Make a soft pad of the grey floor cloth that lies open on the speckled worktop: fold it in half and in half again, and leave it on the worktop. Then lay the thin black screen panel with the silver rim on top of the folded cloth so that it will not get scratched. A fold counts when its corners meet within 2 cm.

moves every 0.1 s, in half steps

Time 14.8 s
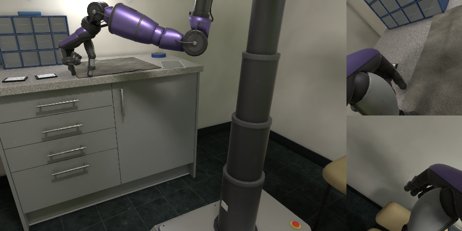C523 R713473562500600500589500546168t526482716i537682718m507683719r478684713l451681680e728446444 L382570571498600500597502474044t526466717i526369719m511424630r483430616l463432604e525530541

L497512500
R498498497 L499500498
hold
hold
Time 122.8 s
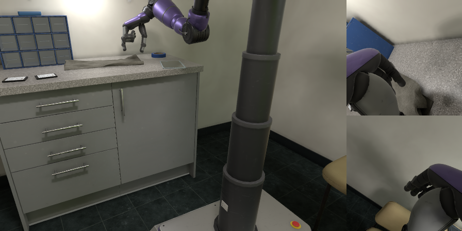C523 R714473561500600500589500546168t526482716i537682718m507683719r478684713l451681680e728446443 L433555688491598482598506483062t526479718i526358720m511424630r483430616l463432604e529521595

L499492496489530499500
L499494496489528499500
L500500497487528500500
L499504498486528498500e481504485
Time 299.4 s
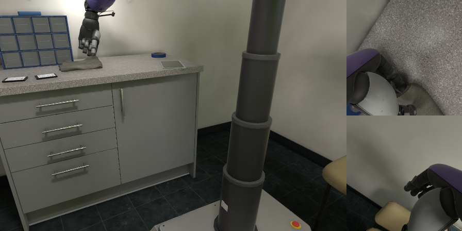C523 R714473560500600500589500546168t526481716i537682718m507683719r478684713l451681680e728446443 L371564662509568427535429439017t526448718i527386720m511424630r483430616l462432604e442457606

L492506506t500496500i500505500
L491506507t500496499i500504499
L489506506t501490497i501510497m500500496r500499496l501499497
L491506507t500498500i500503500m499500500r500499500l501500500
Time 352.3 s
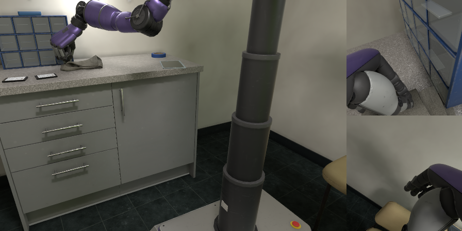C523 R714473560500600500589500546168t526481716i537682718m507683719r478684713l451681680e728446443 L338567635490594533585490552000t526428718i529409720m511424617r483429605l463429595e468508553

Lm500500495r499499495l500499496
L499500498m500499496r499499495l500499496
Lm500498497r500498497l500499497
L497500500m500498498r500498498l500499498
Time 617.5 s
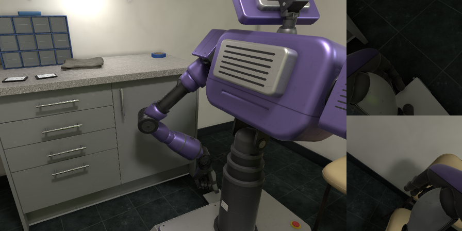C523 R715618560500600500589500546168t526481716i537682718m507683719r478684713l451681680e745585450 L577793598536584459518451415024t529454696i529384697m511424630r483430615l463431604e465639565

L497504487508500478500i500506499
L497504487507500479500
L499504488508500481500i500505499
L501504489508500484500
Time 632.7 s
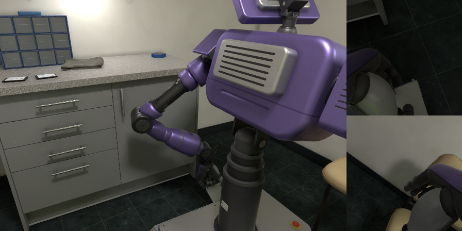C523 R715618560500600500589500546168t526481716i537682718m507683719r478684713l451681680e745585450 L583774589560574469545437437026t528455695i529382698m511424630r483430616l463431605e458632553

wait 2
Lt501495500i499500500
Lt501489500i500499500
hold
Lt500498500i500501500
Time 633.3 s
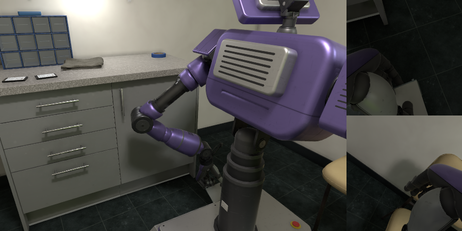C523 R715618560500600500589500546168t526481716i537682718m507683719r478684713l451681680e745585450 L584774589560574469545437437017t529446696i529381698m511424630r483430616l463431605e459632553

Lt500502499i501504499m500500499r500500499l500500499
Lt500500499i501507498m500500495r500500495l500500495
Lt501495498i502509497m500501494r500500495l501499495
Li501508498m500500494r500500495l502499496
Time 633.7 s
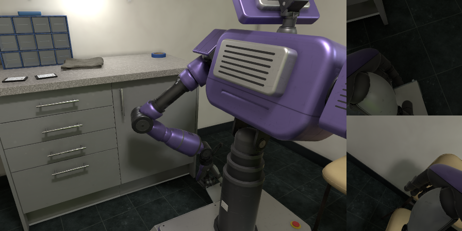C523 R715618560500600500589500546168t526481716i537682718m507683719r478684713l451681680e745585450 L584773589560574469545437437014t530445694i530386696m511424625r483430611l463431600e459632553

Lt501495499i501507498m500500494r500499495l501499496
Lt500496500m500500494r500499495l501499496
Li501505499m500500495r500499495l500499496
Lt500497499i501505499m500500495r500499495l500499496
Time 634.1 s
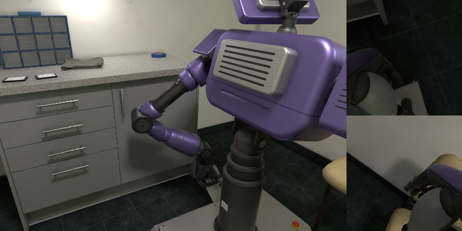C523 R715618560500600500589500546168t526481716i537682718m507683719r478684713l451681680e745585450 L584774589560574469545437437006t530440694i530391695m511424618r483429605l463429595e459632553

Lt500497499m500500495r499499495l500499496
Lt500497499i500505499m500499495r499499495l500499496
Lt500497500i500505499r499498496l500499497
Lt500497500m500498497l500499498
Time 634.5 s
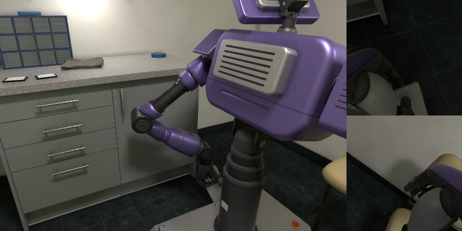C523 R715618560500600500589500546168t526481716i537682718m507683719r478684713l451681680e745585450 L584774589560574469545437437001t530436693i531394695m511423612r482428599l462428590e458632553

Lt500497500i501505499m500498498r500497498l500499499
Lt500497500i501505499l500499499
Li501506499l500500499
Lt500498500r500499499
Lt499508503i499500503m500501504r501501504l500502503
Lm500502515r501504513l501504511
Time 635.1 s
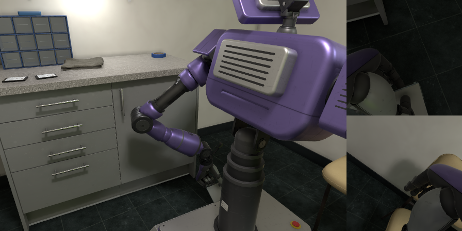C523 R715618560500600500589500546168t526481716i537682718m507683719r478684713l451681680e745585450 L583774590560574469545437437000t530433694i531396696m511422611r483425598l461427589e458632553

hold
Li500501501r500502509
Li500502500m500500504r499501506l500500503
Li500503499m500500504r499501507l500500503
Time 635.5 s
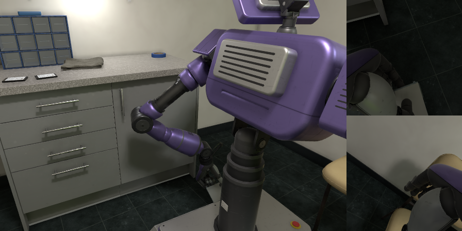C523 R715618560500600500589500546168t526481716i537682718m507683719r478684713l451681680e745585450 L583773590560574469545437437006t529441696i530393700m511424624r484429611l462431600e458632553

Lm500500504r499500508l501500503
L502502496i501505498m500500504r499499507
L504504495r499499505l501501502
L504504495i501507497
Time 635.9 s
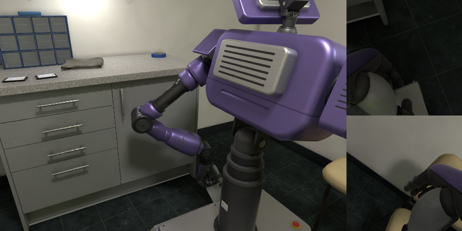C523 R715618560500600500589500546168t526481716i537682718m507683719r478684713l451681680e745585450 L583774590559574468545437437006t529441696i530392700m511425629r482430618l462431603e459633553

L505504494l501501501
L505506494i501508496r500499502
L507506492r500499501
L507506492i501509496
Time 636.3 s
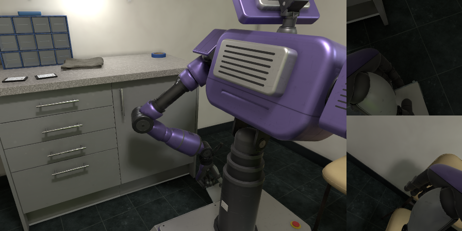C523 R715618560500600500589500546168t526481716i537682718m507683719r478684713l451681680e745585450 L583774590558575468546438437006t529441696i530393699m511425629r482430618l463432604e459633554

L507506489i502509496m499499501r500499500
hold
Li502510496
L508504491i501510496m500499503r500500501
Li502510495m499499503
Li502510495r500500501
Lm499498504
Li502510495r500500501
Li502511495
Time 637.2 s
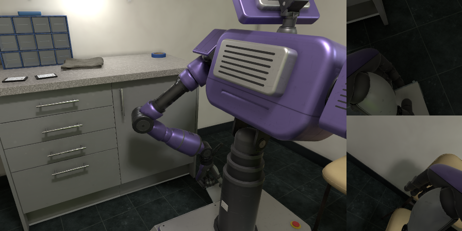C523 R715618560500600500589500546168t526481716i537682718m507683719r478684713l451681680e745585450 L583774590558575468546438437005t529440696i531394698m510424628r482430616l463432604e459633554

hold
L507502492m500498505
Li501511495r500499500
hold
L506502495t500495500i501505498m499499503r500500499
Li501502499m499500502r500501500
Li501501500
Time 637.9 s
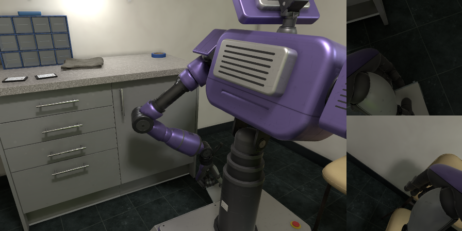C523 R715618560500600500589500546168t526481716i537682718m507683719r478684713l451681680e745585450 L583774590558575468545437437002t529437696i531394699m510424629r483429615l463432604e459633554

Lt500497499i501501499
Lt500498500
Lt500498500
Lt500498500
Lt500497500i500501499m500500501
hold
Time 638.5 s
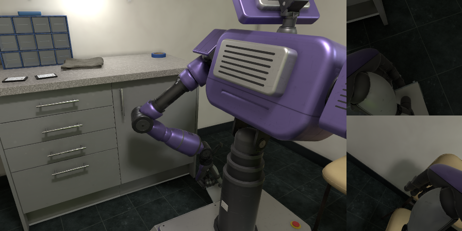C523 R715618560500600500589500546168t526481716i537682718m507683719r478684713l451681680e745585450 L583774590559574468545437436000t529432696i532393699m509424629r483430615l463432604e459633554

Lt500498500i499501499
Lt500498500
Lt500498500
Lt500497500
Lt500501499
Lt500497497i501506497m500500498r500499498l501499498
Lt501491495i502512494m500500495r500500495l501499495
Lt502485493i504518491m500500494r500500495
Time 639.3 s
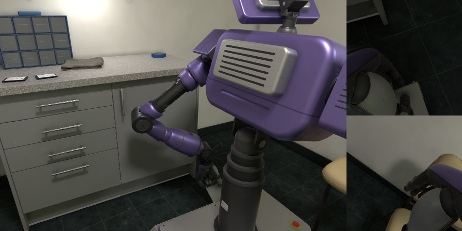C523 R715618560500600500589500546168t526481716i537682718m507683719r478684713l451681680e745585450 L583774590559574468545437436000t530428694i532394698m510424627r483429614l463431603e459633554

Li503516493m500500495r500500495l501499496
Lm501500495r500499495l501499496
Li500514493m501500495r500499495l501499496
Lm501500495r500499495l500499496
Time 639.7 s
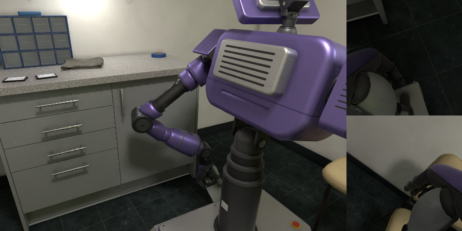C523 R715618560500600500589500546168t526481716i537682718m507683719r478684713l451681680e745585450 L583774589559574468545436437000t531426693i534397697m510424620r483429607l463430597e459632554

Lm500500495r500499495l500499496
Li501515493m501500495r499499495l500499496
Lm501499495r499499495l500499496
hold
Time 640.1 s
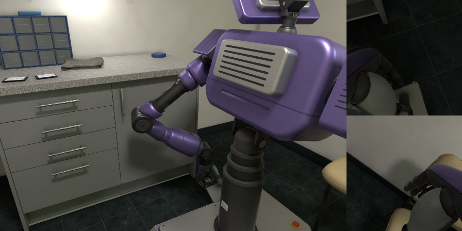C523 R715618560500600500589500546168t526481716i537682718m507683719r478684713l451681680e745585450 L583774590560573468545436437000t529426693i531397697m511424613r483428601l462428592e459633554

Lm500498497r500498498l500499498
hold
Lr500497499
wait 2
L502500496
L502496496
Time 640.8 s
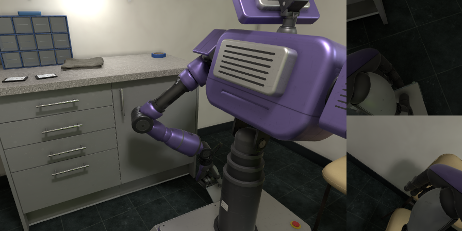C523 R715618560500600500589500546168t526481716i537682718m507683719r478684713l451681680e745585450 L584774590560573468545436437000t529426693i531397697m511421610r483425598l461427589e459633553

L500494497
L500492500504500502500
L498488501e503506498
L496484505e500502500
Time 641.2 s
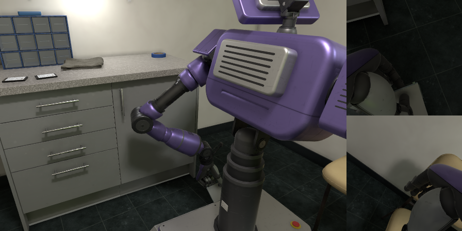C523 R715618560500600500589500546168t526481716i537682718m507683719r478684713l451681680e745585450 L584773589560574469545437437000t529426693i531397697m511421610r483425598l461427589e458632553

L496484508506500501500t503486495i503516493e500500500
L495480509e500498500
L491478512504500502500t502485494i503517491e499498498
L491480507502500503500e498500501
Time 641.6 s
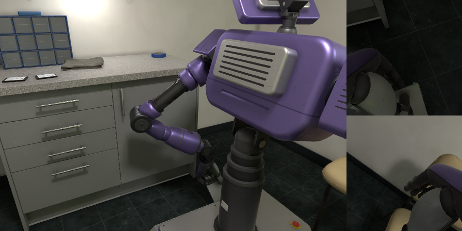C523 R715618560500600500589500546168t526481716i537682718m507683719r478684713l451681680e745585450 L583769591559575470546439436000t530425694i531397698m511421610r483425598l461427589e457631552

L496484505504500502500e502504499
L498486504506500501500e503504498
L498486504
L495486504504500502500
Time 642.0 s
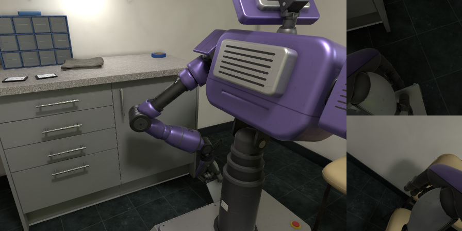C523 R715618560500600500589500546168t526481716i537682718m507683719r478684713l451681680e745585450 L583766592558576472547440435000t529425694i531398698m511421610r483425598l461427589e456629551

L495486504
L497488502
L497492502503500500500
L498494501
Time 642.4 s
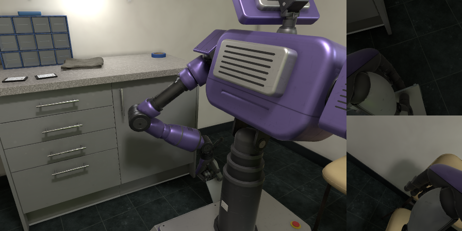C523 R715618560500600500589500546168t526481716i537682718m507683719r478684713l451681680e745585450 L582763593558577473547442434000t529424694i531398697m511421610r483425598l461427589e455628550

hold
hold
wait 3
L500498500
L500496500503500500500
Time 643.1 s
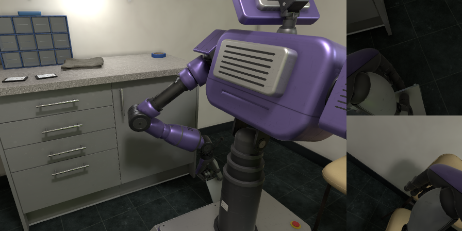C523 R715618560500600500589500546168t526481716i537682718m507683719r478684713l451681680e745585450 L582763593558577474547442434000t529424694i531399697m511421610r483425598l461427589e455628550

L500492500506500501500
L500488497507500502500
L502486493508500504500t502488494i503514493r499500499
L502484493508500504500t502487494i503515493
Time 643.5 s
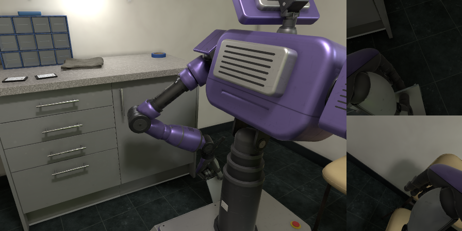C523 R715618560500600500589500546168t526481716i537682718m507683719r478684713l451681680e745585450 L582761592556579476548445431000t529424694i531399697m511421610r483425598l461427589e456628545

L502482493508500504500i503516492
L505480494511500504500t502486493
L504478492512500506500e515512471
L504476489511500504500e515510473
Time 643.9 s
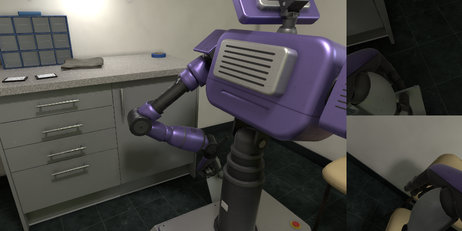C523 R715618560500600500589500546168t526481716i537682718m507683719r478684713l451681680e745585450 L582756591552584483551454427000t529424693i531399697m511421610r482425598l461427589e457629538

L505476491511500504500e510510477
L503476490512500506500e511512489
L504474489512500506500e510512497
L505472491511500504500e507510502
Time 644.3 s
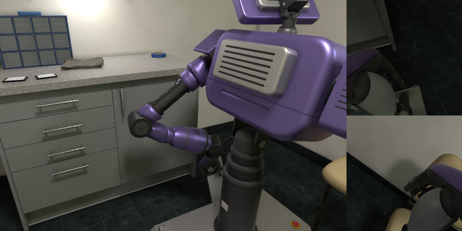C523 R715618560500600500589500546168t526481716i537682718m507683719r478684713l451681680e745585450 L583750590548588492553464423000t529424693i531399697m511421610r482425598l461427589e458629533

L504476492511500504500e509512505
L504478492511500504500e509514508
L504478492508500504500e509514511
L503480490508500504500e509516515
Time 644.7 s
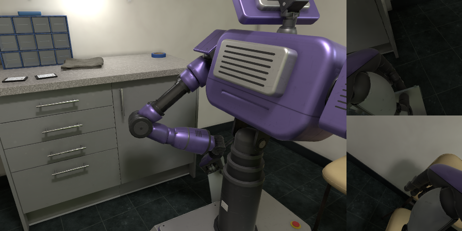C523 R715618560500600500589500546168t526481716i537682718m507683719r478684713l451681680e745585450 L584745589544590500554473420000t529424693i531399697m511421610r482425598l461427589e459629532

L504482492507500502500e509516521
L504484495507500502500e510516523
L503486498504500502500e508516527
L502490496501500502500e508516529
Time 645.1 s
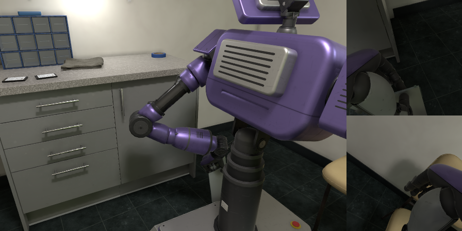C523 R714618560500600500589500546168t526481716i537682718m507683719r478684713l451681680e745585450 L584742588542591505555479419000t529424693i531399697m511421610r482425598l461427589e459630535

L500494497501502502500e508514519
Le507512509
L499498498500500500500
hold
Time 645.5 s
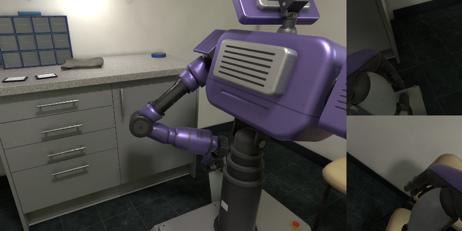C523 R715618560500600500589500546168t526481716i537682718m507683719r478684713l451681680e745585450 L584741588541591506555480419000t529424693i531399697m511421610r482425598l461427589e459631537

hold
hold
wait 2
R499494498 L500494500
R499486498e500494490 L500488500e508504507
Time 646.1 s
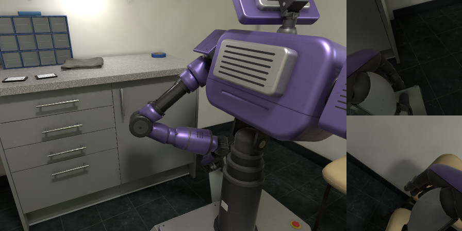C523 R715617560500600500589500546168t526481716i537682718m507683719r478684713l451681680e745585450 L584741588541591506555480419000t529424693i531399697m511421610r482425598l461427589e459631537

R497478500e497486490 L500482500e508498507
R497470500e495482491 L500476500e508492504
R499470498e493482491 L500472500500500500500e508490504
R499464498502500499500e491478489 L500464500e506484505
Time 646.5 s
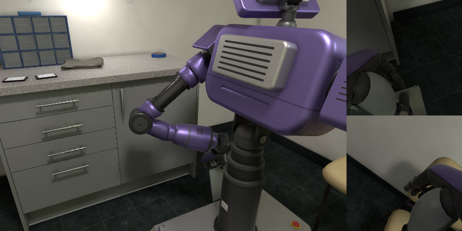C523 R715611560500600500589500546168t526481716i537682718m507683719r478684713l451681680e744580449 L585735588542591506555480419000t529424693i531399697m511421610r482425598l461427589e459627537

R496456498e489476489 L500456500e507480502
R496452498e488472491 L500452500e507478502
R499448498e488470494 L500448500e506476501
R497450500e488472494 L497450500e506476501
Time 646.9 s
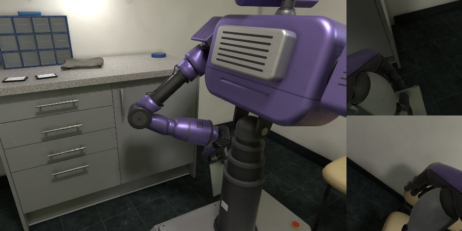C523 R715600560500600500589500546168t526481716i537682718m507683719r478684713l451681680e741572449 L585724588542591506555480419000t529424693i531399697m511421610r482425598l461427589e458619537

R497452500e488472494 L497452500e507478502
R497458500e489474493 L500458500e510480503
R497460500e490472490 L500460500e510480503
R497458500e490470490 L500460500e510478503
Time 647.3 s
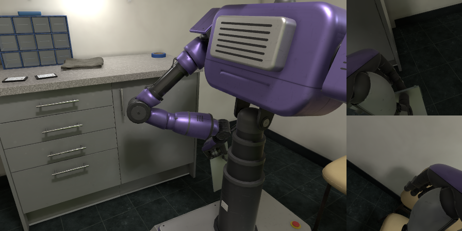C523 R715591560500600500589500546168t526481716i537682718m507683719r478684713l451681680e739565448 L585715588542591506555480419000t529424693i531399697m511421610r482425598l461427589e457612537

R497454500e491468492 L499454498e510476503
R499452498e491468492 L499452498e510476503
R498458497e491470492 L497458500e511478504
R496458498e491470492 L498460501e511478504
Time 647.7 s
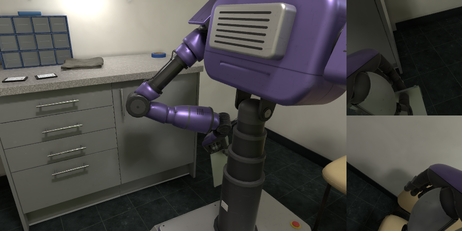C523 R715581560500600500589500546168t526481716i537682718m507683719r478684713l451681680e736557447 L585706588541591506555480419000t529424693i531399697m511421610r482425598l461427589e457603536

R497454500e491468492 L498456501e510476503
R497454500e491466492 L499454498e511476504
R499456498e492466493 L498456497e511476504
R499460498e492470493 L499458498e511478504
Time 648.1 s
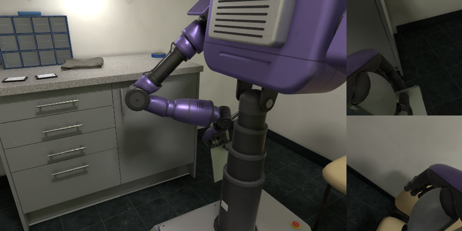C523 R715571560500600500589500546168t526481716i537682718m507683719r478684713l451681680e734548447 L585696588541591506555480419000t529424693i531399697m511421610r482425598l461427589e456595536

R499460498e492470493 L500460500e512478503
R497458500e492468493 L499456498e512476503
R497452500e492466493 L497454500e511474504
R498456497e492468493 L497456500e511476504
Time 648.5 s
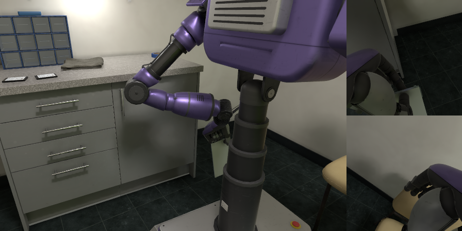C523 R715562560500600500589500546168t526481716i537682718m507683719r478684713l451681680e732540446 L585686588542591506555480419000t529424693i531399697m511421610r482425598l461427589e456586536

R498460497e492470493 L499460498e514478505
R499458498e494468495 L499458498e514478505
R497456500e494468495 L497456500e514478505
R496456498e492470496 L497456500e512478503
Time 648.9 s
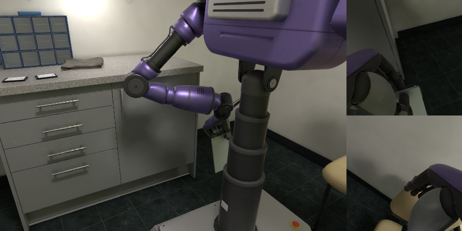C523 R715553560500600500589500546168t526481716i537682718m507683719r478684713l451681680e730533446 L585677588541591506555480419000t529424693i531399697m511421610r482425598l461427589e456578536

R497460500e492470496 L497458500e514478505
R497458500e494468495 L499458498e514478505
R497458500e492468496 L499458498e515478503
R496456498e492468496 L497458500e515476503
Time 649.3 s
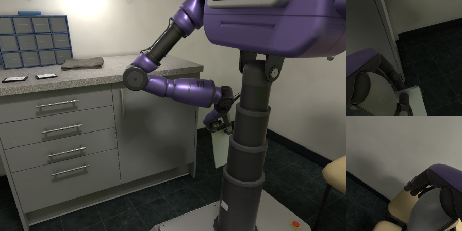C523 R715544560500600500589500546168t526481716i537682718m507683719r478684713l451681680e729525446 L585668588542591506555480419000t529424693i531399697m511421610r482425598l461427589e455569536

R498458497e494468495 L497458500e515476506
R497456500e493468498 L497456500e515476506
R497456500e493468498 L499454498e515478503
R497460500e495468496 L499458498e516478505
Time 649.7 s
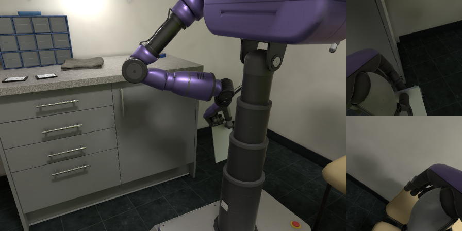C523 R715535560500600500589500546168t526481716i537682718m507683719r478684713l451681680e727517446 L585659588541591506555480419000t529424693i531399697m511421610r482425598l461427589e455560536

R497460500e495466496 L499458498e516478505
R497458500e496464495 L498458501e516478505
R496456498500500500500e498464497 L497458500e516478505
R498460497e496466495 L497460500e516480505
